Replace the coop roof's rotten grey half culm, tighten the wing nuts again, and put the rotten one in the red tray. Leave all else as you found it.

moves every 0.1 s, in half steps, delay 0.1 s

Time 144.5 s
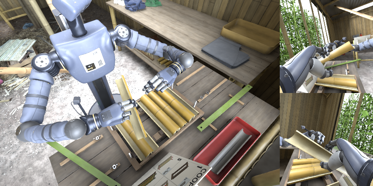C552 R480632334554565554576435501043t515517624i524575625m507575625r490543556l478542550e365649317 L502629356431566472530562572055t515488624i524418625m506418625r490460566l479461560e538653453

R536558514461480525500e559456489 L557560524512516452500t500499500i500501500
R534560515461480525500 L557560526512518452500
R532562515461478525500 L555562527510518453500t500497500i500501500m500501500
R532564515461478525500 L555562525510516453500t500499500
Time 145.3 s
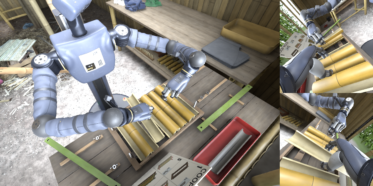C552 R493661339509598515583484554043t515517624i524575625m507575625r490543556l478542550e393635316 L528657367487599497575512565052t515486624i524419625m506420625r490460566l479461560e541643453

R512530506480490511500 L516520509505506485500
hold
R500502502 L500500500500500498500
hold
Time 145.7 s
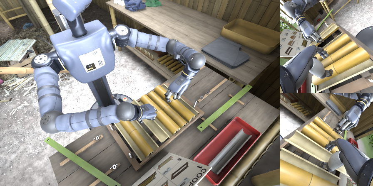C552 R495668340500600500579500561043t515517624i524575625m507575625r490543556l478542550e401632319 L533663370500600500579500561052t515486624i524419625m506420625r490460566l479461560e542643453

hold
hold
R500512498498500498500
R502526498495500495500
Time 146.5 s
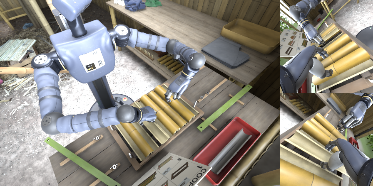C552 R496675340502600497579500561043t515517624i524575625m507575625r490543556l478542550e400636319 L533662370500600500579500561052t515486624i524419625m506420625r490460566l479461560e542643453

R495514505e493500497
R494504510
R495498507
R497500503
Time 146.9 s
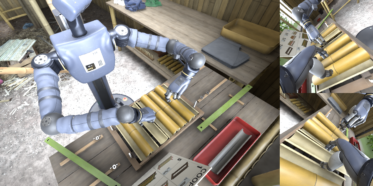C552 R495677341502600497579500561043t515517624i524575625m507575625r490543556l478542550e399636319 L533662370500600500579500561052t515486624i524419625m506420625r490460566l479461560e542643453

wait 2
Rt502517497i500492499m499492498
Rt501506500i500497500m500497500
Rt500499500i500501500m500501500
Rt500498500i500502500m500502500
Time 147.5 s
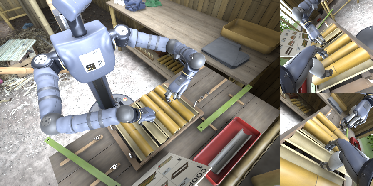C552 R495677341502600497579500561045t515516624i524576626m507576626r490543556l478542550e399636319 L533662370500600500579500561052t515486624i524419625m506420625r490460566l479461560e542643453

Rt500497500i500503500m500503500
Rt500496500i500503500m500503500
hold
R500500500t500497500i499503500
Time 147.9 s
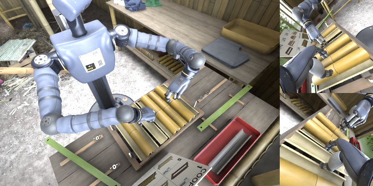C552 R495677341502600497579500561050t515514624i524578626m507579626r490543556l478542550e399636319 L533662370500600500579500561052t515486624i524419625m506420625r490460566l479461560e542643453

Ri499503500
Rt500498500i500503500
Ri500503500
Rt500501500i500504500
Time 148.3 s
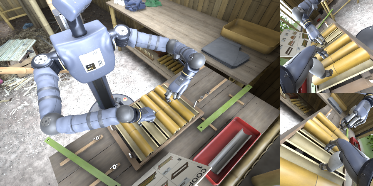C552 R495677341502600497579500561054t515511624i523579625m507580626r490543556l478542550e398636319 L533662370500600500579500561052t515486624i524419625m506420625r490460566l479461560e542643453

Rt500501500
R500498502t500505500i501500500m500497500r500497510l501497509
R500482500t500506500i500498500m500497499
R498464498500504500500t500513498i500493499m499493498r500499505l501499505
R484454491500520500500t501520497i499488499m499490498r500501498l500501498
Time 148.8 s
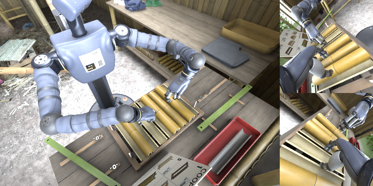C552 R495675341502600497579500561047t515516624i524578625m507577625r490540565l479539558e398636318 L533662370500600500579500561052t515486624i524419625m506420625r490460566l479461560e542643453

R467456481500538500500t500498500i500501500m500502500r500500501l500500501
R448464471500552500500m500505501r500500502l500500502
R432472464502560500500l500500502
R426480461502564498500m500502501r500500501l500500501
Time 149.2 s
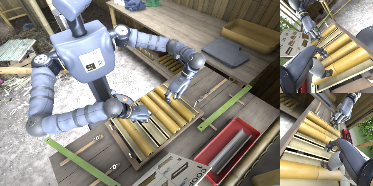C552 R486666336501600497594500535043t515519624i523577625m506577625r490541565l479539559e389630315 L533662370500600500579500561052t515486624i524419625m506420625r490460566l479461560e542643453

R425484459502566500500 L498500498t500501500
R425490459502566500500e421480493 L485500489
R425492459500566500500 L470502476
R425494458500564500500 L453502463
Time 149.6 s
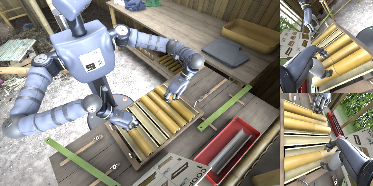C552 R470663328501600497599498486046t515517624i523578625m506578625r490540566l478539560e370627312 L531663368500600500579500561053t515487624i524419625m506420625r490460566l479461560e542643453

R425498458502564502500t500499500 L443504455
R425500458502566502500 L438506452
R425502459502566500500 L438510454
R425504459500564500500e459494507 L451514464
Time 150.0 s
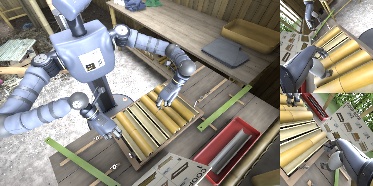C552 R452663317501600498577498437047t515516624i523578625m506578625r490540566l478539560e355625313 L517664357500600500579500561053t515487624i524419625m506420625r490460566l479461560e539646442

R425506459500564502500e464492506 L466516475
R425508459502566502500e471496507 L483512487
R425510458502566502500e469502507
R427510457500564502500e477504507
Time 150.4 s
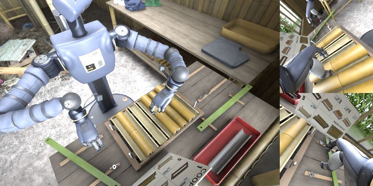C552 R436664308501600499539499408047t515516624i523578625m506578625r490540566l478539560e347624314 L513666354500600500579500561053t515487624i524419625m506420625r490460566l479461560e538647438

R425516459500564502500e479504507
R428524461502566502500
R430528461502566500500
R436536463502564502500
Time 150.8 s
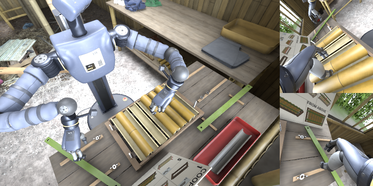C552 R422668301500600499498499400047t515516624i523578625m506578625r490540566l478539560e343626316 L513666354500600500579500561053t515487624i524419625m506420625r490460566l479461560e538648439

R444542470500558502500
R460540478500548502500
R474534485500534502500
R488520494500518500500 L500500500
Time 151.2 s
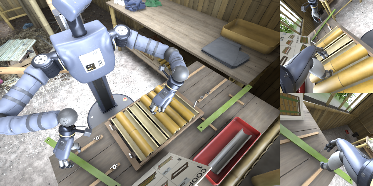C552 R411677294500600500457500410047t515516624i523578625m506578625r490540566l478539560e341630317 L513666354500600500579500561053t515487624i524419625m506420625r490460566l479461560e538647439

R498506498500506500500
hold
hold
hold
L500518500t500499500
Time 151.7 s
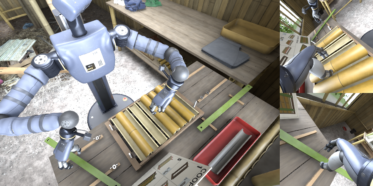C552 R410678294500600500455500411047t515516624i523578625m506578625r490540566l478539560e341631316 L513666354500600500579500561053t515487624i524419625m506420625r490460566l479461560e538647438

L500534502
L503538503
L502532502
L500530500
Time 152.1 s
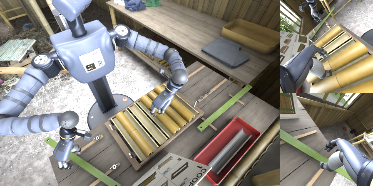C552 R410678294500600500455500411047t515516624i523578625m506578625r490540566l478539560e341631316 L513672354500600500579500561052t515487624i524419625m506420625r490460566l479461560e538650440

L498526500
L500516500
hold
hold
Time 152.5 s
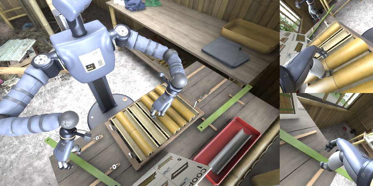C552 R410678294500600500455500411047t515516624i523578625m506578625r490540566l478539560e341631316 L513677354500600500579500561052t515486624i524419625m506420625r490460566l479461560e537652441

hold
Lt500495500i500505500m500505500
hold
Lt500495500i500505500m500505500
Lt500501500i500502500m501500500
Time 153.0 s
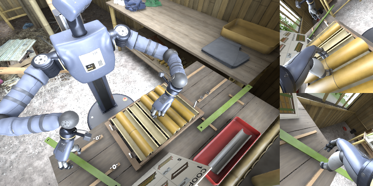C552 R410678294500600500455500411047t515516624i523578625m506578625r490540566l478539560e341631316 L513677354500600500579500561045t515484625i524423626m506423626r490460566l479461560e537652441

Lt500494499i500503499m500503499l500500499
Lt501487498i499506499m500506498r500500497l500500497
Lt501482497i499508499m500509498l501500497
Lm500508498r500500497
Lt501482497i500509499m500509498r500500497l501499498
L498492500l500500498
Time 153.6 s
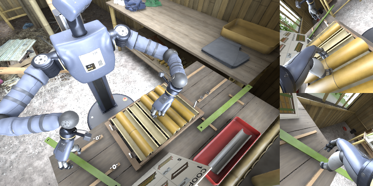C552 R410678294500600500455500411047t515516624i523578625m506578625r490540566l478539560e341631316 L513677354500600500579500561042t515482624i523424625m506424625r490460562l479461557e537652441

L500476500r500500497l500500498
L492462494r500500497l500500498
L476458483498500498500
L450466462m499509498r499499498l500499498
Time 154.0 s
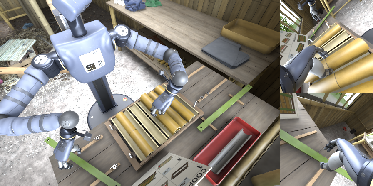C552 R410678294500600500455500411047t515516624i523578625m506578625r490540566l478539560e341631316 L513673354500600500579500561042t515482624i524425625m507425625r491460559l479461554e537650440

L427480439497500497500e483492434
L414502429497500497500
L420520434r500499499l500499499
L440532452498500498500
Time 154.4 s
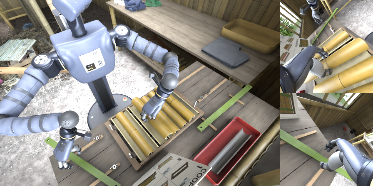C552 R410678294500600500455500411047t515516624i523578625m506578625r490540566l478539560e341631316 L499669342502600498579500561042t515482624i524425625m506425625r490459557l479460552e534649427

L470534476
L490534492t502482497r500499499l500499499
R500500502 L498530500
L497522503
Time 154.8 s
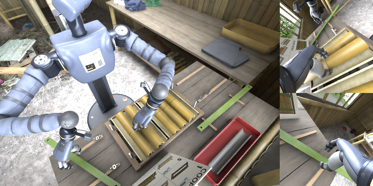C552 R410678294500600500455500411047t515516624i523578625m506578625r490540566l478539560e341631316 L490676335503600498579499561042t515482625i524425625m506425625r490458556l478458551e530653421

L494510508
L494502510
hold
hold
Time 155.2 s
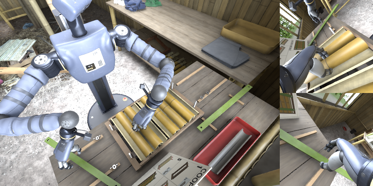C552 R410678294500600500455500411047t515516624i523578625m506578625r490540566l478539560e341631316 L489679336503600497579500561042t516482625i524425625m506425625r490458556l478458551e529654422

hold
hold
Lt500491498i499504499m500504499
Lt500499500i500501500m500501500
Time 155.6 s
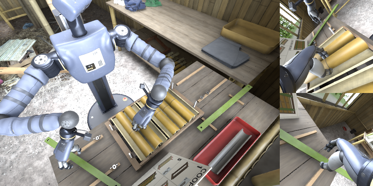C552 R410678294500600500455500411047t515516624i523578625m506578625r490540566l478539560e341631316 L489679336503600497579500561042t516482625i524425625m506425625r490458556l478458551e530654422

Lt500501500i500498500m500499500
Lt500502500i500497500m500497500
Lt500502500
Lr500501502l500501501
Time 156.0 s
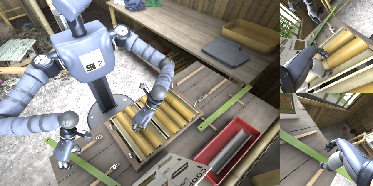C552 R410678294500600500455500411047t515516624i523578625m506578625r490540566l478539560e341631316 L489679336503600497579500561045t516483625i524423625m506424625r490458556l478458551e530654422

hold
Lt500501500
Ll500500501
hold
Lm500499500
R500508500t500502500i500499500m500499499e502496500 L500492500t500502500i500498500m500496500
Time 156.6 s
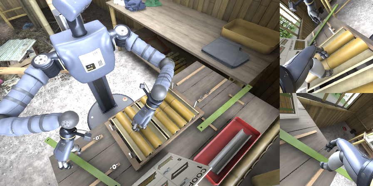C552 R410678294500600500455500411047t515516624i523578625m506578625r490540566l478539560e341631316 L489679336503600497579500561049t516486625i524421625m506422625r490459558l478459552e530654422

R500524500t500509499i500496500m500495499r500500499l501500499 L500474502l501500500
R500534500500502500500t500503500i500499500m500498500r500500501l501500500 L515460511m500498500r500500502l501500501
R500540500t500510499i500495500m500495500r500500498l500500499 L537456529r500502503l500500503
R500536502500502500500t500498500i500499500m500500501r500500501l500500501 L562460548500498502500m500501500r500502503l501502505
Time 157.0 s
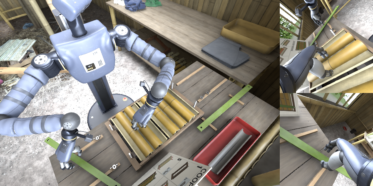C552 R410682294500600500454500411039t515521624i523575625m506575625r490540566l479539559e342632317 L490674337503600497579500561053t516487625i524420625m506419625r490459558l478459553e531652422

R500532502 L582470562502498502500t500499500r500502503l500501503
R500520500t500495501i500502500r500500501 L592482572502500502500r500500502
R500510500 L596492573502500502500r500500502l500500502
L596500573502500502500r500500502
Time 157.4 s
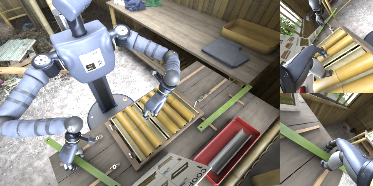C552 R410689294500600500453500412040t515520624i523574625m506575626r490540566l479539560e342635317 L507667350502600498579500562052t516487625i524420625m506419625r490461562l478460557e537649435

L596504573502500502500r500500502e519480574
L589512568502500502500
L579518560502500502500r500499501l501501501
L560526546r500499501
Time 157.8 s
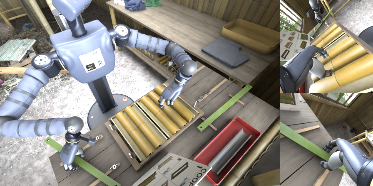C552 R411689294500600500453500412041t515519624i523575625m506575626r490540566l479539560e342635317 L527668365501600498579500562052t516487625i524420625m506420625r490461565l478460559e541646452

L535528527r500499501
L515532511502500500500
L505530503
L500522500
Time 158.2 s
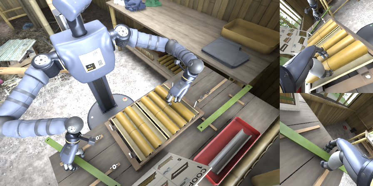C552 R410689294500600500453500412041t515519624i523575625m506575626r490540566l479539560e342635317 L536674372500600499579500562052t516487625i524420625m506420625r490460566l479461560e541646458

hold
L498502500
hold
L500500500
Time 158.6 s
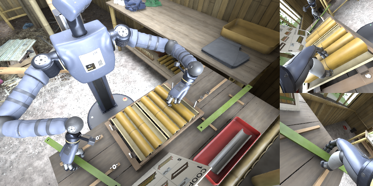C552 R410689294500600500453500412041t515519624i523575625m506575626r490540566l479539560e342635317 L536677372500600500579500562052t516487625i524420625m506420625r490460566l479461560e540647459

Rt500506500i500496500m500494500 Lt499495500i500505500m500505500
hold
Rt500505500i500495500m500494499 Lt500495500i500505500m500505500
Rt500504500i500496500m500494499 Lt500499500i500501500m500501500
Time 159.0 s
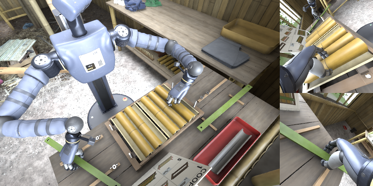C552 R410689294500600500453500412031t515524624i523571625m506569626r490540566l479539560e342635317 L536677372500600500579500562045t515484625i524423626m506423626r490460566l479461560e540647459

Rt500504500i500496500m500495500 Lt501491499i499504500m500504499r500500499l500500499
Rt500499500i500496500m500501500 Lt501483497i499508499m500508498r500500497l500500497
Ri500495500m500501500 Lt502478495i499511498m500510497
Rt500506499i500499500m500496499l500500499 Lr500500497l501500497
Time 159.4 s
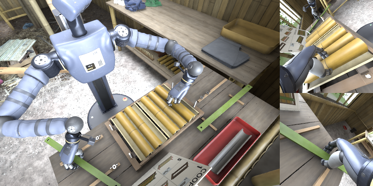C552 R410689294500600500453500412029t515524625i524567626m506568626r490540566l479539560e342635317 L536677372500600500579500562042t515481624i524424626m506424625r490460563l479461557e540647459

Rt501516497i499496499m500492498r500500498l500500498 Lt502478495i499512498m500512497r500500497
Rt502523493i499493497m500490496r500500497l500500497 Lr500500497l501499498
Rt502523493i499491497m500489496r500500497l501500497 Lr500500497l500500498
Ri499490497m499488496r500500497
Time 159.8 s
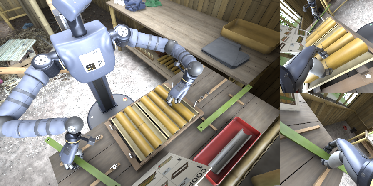C552 R410689294500600500453500412025t515527624i523567625m507567625r490540564l479539557e342635317 L536677372500600500579500562042t515481624i524424625m507424625r491460560l479460555e540647459

Rr500500497l501501498 Lr500499497l500500498
Rr500500497l500500498
Rm500488495r500500497l500500498
L500492500r499499499l500499499
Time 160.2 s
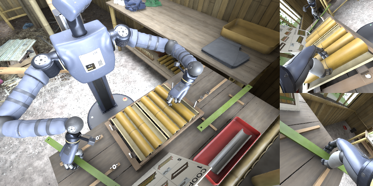C552 R410689294500600500453500411025t516527624i523567625m506566626r490540560l479540554e342635317 L536677372500600500579500562042t515481624i524425625m507424625r491459557l479460552e540647459

Rr500501497l500501498 L500476500
L490464494
L475462481m499511497r500499499l500499499
Rt501522493r499501499l500501498 L452468462498500498500
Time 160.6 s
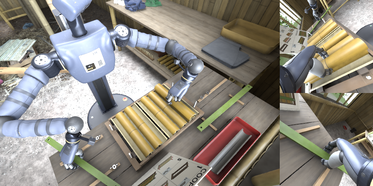C552 R411689294500600500453500411025t516527624i523567625m507566625r490541557l479541552e342635317 L534672371500600500579500562042t515482624i524425625m507424625r490459557l478459552e541646458

L425476439
L405488425497500497500
Rr500501499 L398500420495498497500e485512425
L403512425e482512430
